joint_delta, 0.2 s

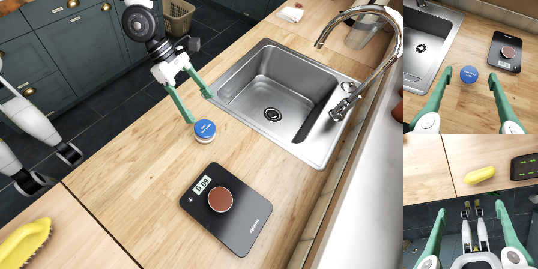R joints 167 3 -124 100 -50 43 -172, 510 -50 1164, 0 0 -100, 0 -100 0, 124. L joints 121 61 -91 110 -68 -32 143, 674 431 1048, 64 11 -76, 17 -99 0, 94. Torso joints 455. Camera 896 118 1500, -29 45 -84, 78 62 6

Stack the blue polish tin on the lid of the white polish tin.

R500500500499500500500500 L508499505506481506512500
